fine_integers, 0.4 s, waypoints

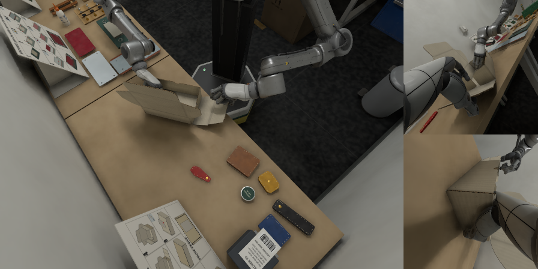R 615 -108 824, 74 8 -67, -15 99 -5, 29, tips 15 27 134, 24 72 135, 7 72 135, -11 68 131. L 505 183 870, 21 -45 -87, -36 79 -50, 29, tips 14 -19 122, 17 -81 123, 7 -47 80, -11 -43 72. Base. Camera 968 371 1654, -34 -22 -91, -44 90 -5
61528,-10847,82362,-2017,22923,200,2914,1464,2689,13441,2401,7212,13513,682,7232,13525,-1116,6764,13140,50492,18341,87012,-6273,28679,-7636,2912,1446,-1875,12220,1676,-8107,12344,657,-4706,7996,-1074,-4341,7177,0,0,0

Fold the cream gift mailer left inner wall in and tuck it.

61628,-10951,81479,-1972,22610,186,2947,1485,2714,13440,2472,7346,13547,682,7182,13525,-1148,6752,13144,52452,15203,90790,-6266,28682,-7668,2728,1448,-2085,12213,1691,-8149,12382,656,-4773,8001,-1073,-4341,7186,-1,9,2
